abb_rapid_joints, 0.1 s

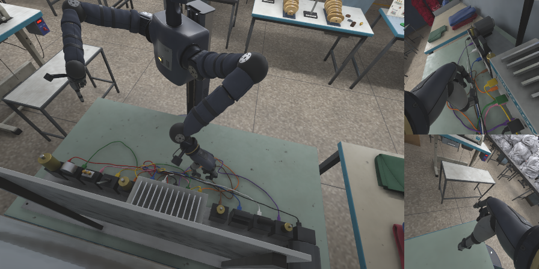R joints 110 22 -117 94 -91 103 -15, 544 -179 142, 16 -1 -99, -10 -99 0, 72, tips 15 -13 123, 15 105 124, 6 44 74, -10 40 66, -21 39 59. L joints -10 124 -17 116 -99 80 -19, 357 574 137, 21 15 -97, 60 -80 0, 7, tips 18 -31 106, 18 -63 108, 6 -43 74, -10 -41 66, -21 -40 59. Torso joints 650. Base. Camera 583 767 862, -41 -40 -82, -75 66 5
T_ROB_R: MoveAbsJ [110.2,21.6,-116.8,94.2,-90.7,103.4,-15.1], vmax, fine, tool0;
T_ROB_R: g_MoveTo 72.0;
T_ROB_R: Set_thumb [15.3,-12.6,122.8];
T_ROB_R: Set_index [14.8,105.3,123.8];
T_ROB_R: Set_middle [6.1,43.5,74.0];
T_ROB_R: Set_ring [-10.1,40.3,66.0];
T_ROB_R: Set_little [-21.1,39.0,59.5];
T_ROB_L: MoveAbsJ [-10.2,123.6,-16.6,115.7,-99.2,79.6,-18.6], vmax, fine, tool0;
T_ROB_L: g_MoveTo 6.8;
T_ROB_L: Set_thumb [17.5,-31.3,106.1];
T_ROB_L: Set_index [18.0,-62.9,107.8];
T_ROB_L: Set_middle [6.3,-43.3,74.1];
T_ROB_L: Set_ring [-9.9,-40.5,66.1];
T_ROB_L: Set_little [-21.5,-39.5,59.4];
Set_torso [649.7];
Set_base [0.0,0.0,0.0];

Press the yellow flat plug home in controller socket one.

T_ROB_R: g_MoveTo 71.5;
T_ROB_R: Set_thumb [15.4,-12.6,122.8];
T_ROB_R: Set_middle [6.1,43.5,74.1];
T_ROB_R: Set_ring [-10.1,40.3,65.9];
T_ROB_R: Set_little [-20.6,38.6,58.8];
T_ROB_L: MoveAbsJ [-10.4,123.5,-16.6,115.6,-99.2,79.6,-18.6], vmax, fine, tool0;
T_ROB_L: g_MoveTo 6.3;
T_ROB_L: Set_thumb [17.6,-31.2,106.1];
T_ROB_L: Set_index [18.0,-62.5,107.6];
T_ROB_L: Set_middle [6.3,-43.4,74.3];
T_ROB_L: Set_ring [-9.9,-40.6,65.9];
T_ROB_L: Set_little [-21.4,-39.5,59.0];
